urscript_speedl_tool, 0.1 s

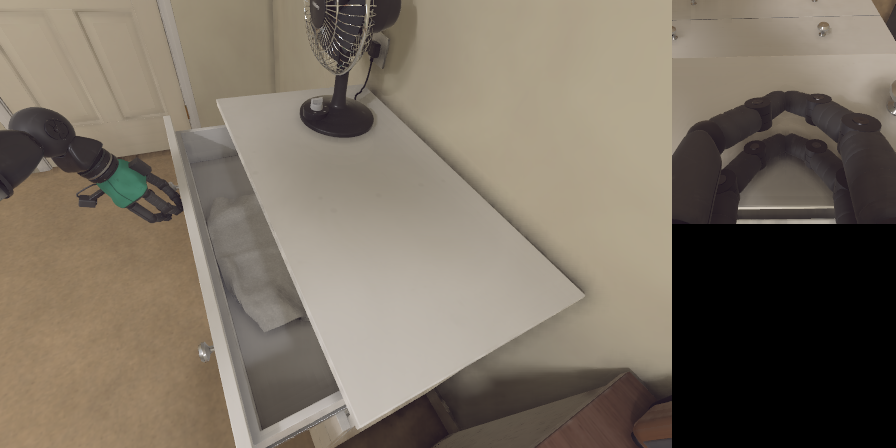R -300 518 456, 45 87 21, -44 0 90, 0, tips 19 -3 146, 18 6 147, -18 5 145, -18 -4 145. Camera 602, 9 75 66, 99 -12 0

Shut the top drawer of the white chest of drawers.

speedl(in_tool([-0.140, 0.001, 0.081, 0.00, 0.00, 0.00]), a=5)
rq_move(255)
set_thumb([0.000, 0.000, 0.000])
set_index([0.000, 0.000, 0.000])
set_middle([0.000, 0.000, 0.000])
set_ring([0.000, 0.000, 0.000])
